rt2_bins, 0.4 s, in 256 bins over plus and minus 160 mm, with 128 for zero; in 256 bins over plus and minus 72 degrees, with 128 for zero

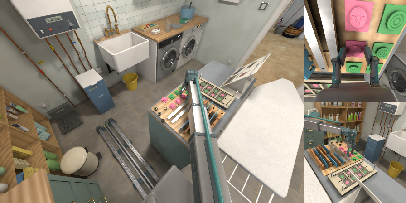R 654 506 871, 0 0 -100, -12 99 0, 50. Base. Camera 6 225 1613, 42 45 -79, 73 -68 0

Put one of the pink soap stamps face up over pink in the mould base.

0 128 128 128 128 128 128 227 128 128 128
